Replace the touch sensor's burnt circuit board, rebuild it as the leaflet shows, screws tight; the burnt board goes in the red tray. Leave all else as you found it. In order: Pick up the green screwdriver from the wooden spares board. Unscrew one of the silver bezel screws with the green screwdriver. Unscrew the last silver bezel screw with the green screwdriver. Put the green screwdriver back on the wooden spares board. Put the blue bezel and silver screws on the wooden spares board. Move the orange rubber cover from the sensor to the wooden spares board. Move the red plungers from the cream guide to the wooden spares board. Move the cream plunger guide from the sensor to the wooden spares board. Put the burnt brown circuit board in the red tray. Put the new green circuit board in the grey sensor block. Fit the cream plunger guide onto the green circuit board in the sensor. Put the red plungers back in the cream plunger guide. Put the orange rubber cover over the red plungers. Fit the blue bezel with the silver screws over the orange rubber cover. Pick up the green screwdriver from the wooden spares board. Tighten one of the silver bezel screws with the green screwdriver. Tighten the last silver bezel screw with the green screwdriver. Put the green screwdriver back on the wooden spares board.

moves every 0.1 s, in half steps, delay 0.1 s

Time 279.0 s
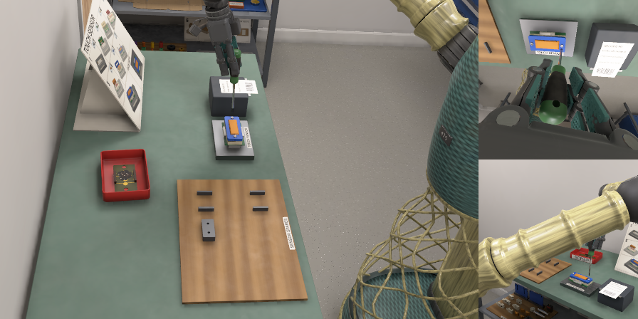C539 R510709603529596502492500600030e578637686

R507498484500396500500e478500470
R507498488500418500500
R506500494500450500500
R504500496500480500500
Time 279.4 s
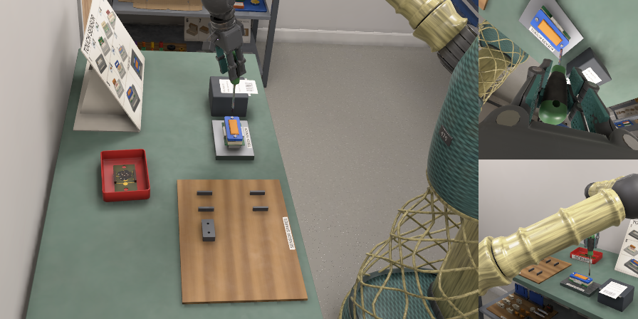C539 R511710601522596519437500578030e575637682

hold
hold
R500512498
R500524500
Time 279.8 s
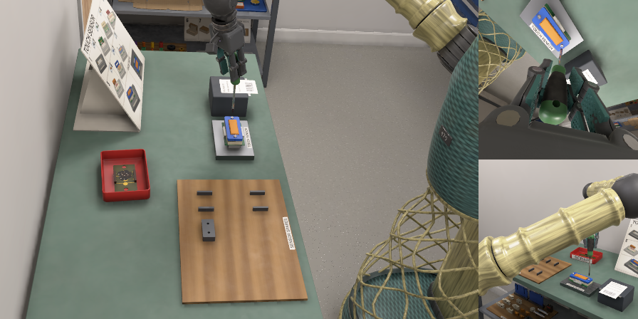C539 R511710601522596519434500575030e575637682

R500528500
R500522500500506500500
R498512502500530500500
R493510508500558500500e505510514
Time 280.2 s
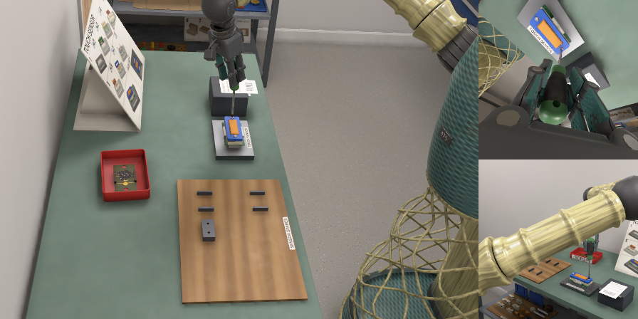C539 R511714601524596518442499581030e574638682

R493510516498586500500e512514527
R497510516500602502500e523508538
R501510516500594502500
R501510510502574502500
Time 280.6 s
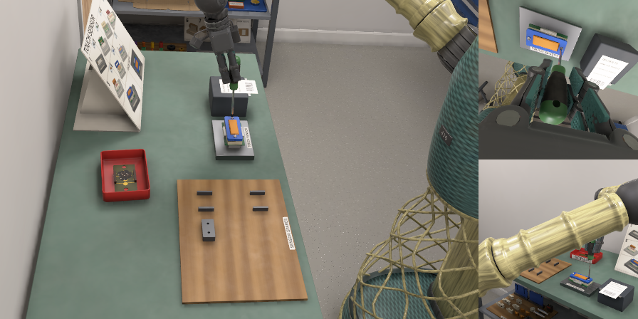C539 R510714604529596500498500600030e577639686

R500510504502542500500
R500510502500516500500
hold
R502510502
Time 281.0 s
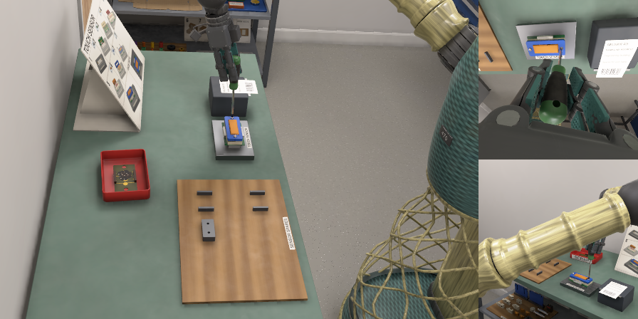C539 R510714605529596493523500597030e580639690

R500510502500506500500
R500510502502522500500
R502510504502542500500
R507510511500564502500e530504534
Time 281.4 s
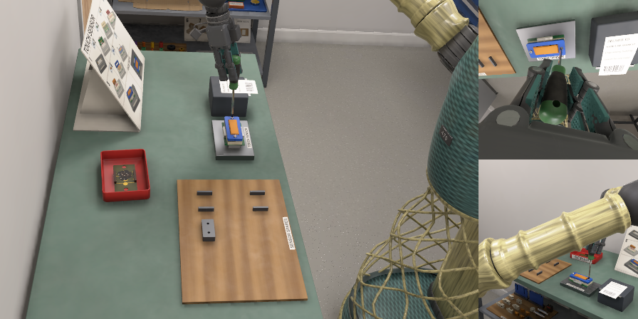C539 R510714606527596489539500592030e582638692

R509510511500576502500e539504543
R507510511500570500500e536500537
R504510504502556498500e526498526
R502510500502534498500e513498513
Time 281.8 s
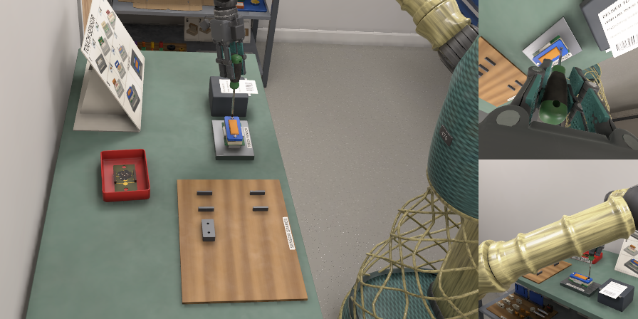C539 R511714608518596477577501564030e589638700

hold
hold
R500510500
R500510502500502500500
